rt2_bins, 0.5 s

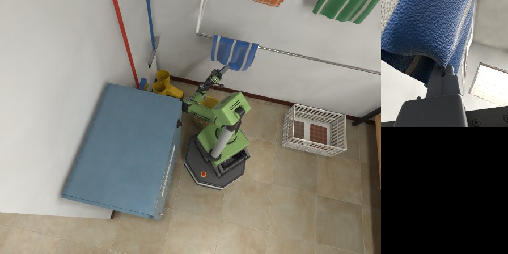R 374 -222 922, -9 -71 69, -60 59 53, 4. Camera -277 591 2282, 28 -25 -93, -54 -84 6

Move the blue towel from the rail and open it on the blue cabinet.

0 108 149 147 135 135 127 254
